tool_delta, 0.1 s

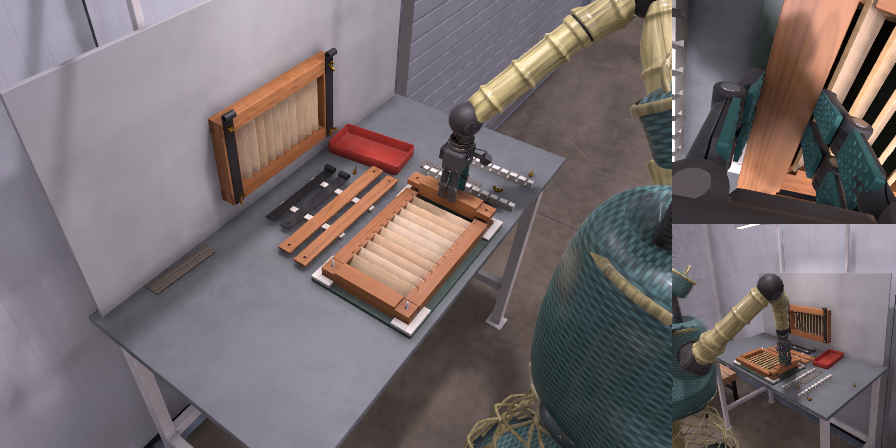R 319 1046 1240, -2 100 1, -61 0 -79, 43. Base. Camera 1127, 0 69 72, 100 0 0

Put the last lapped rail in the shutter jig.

R500500505499499500490
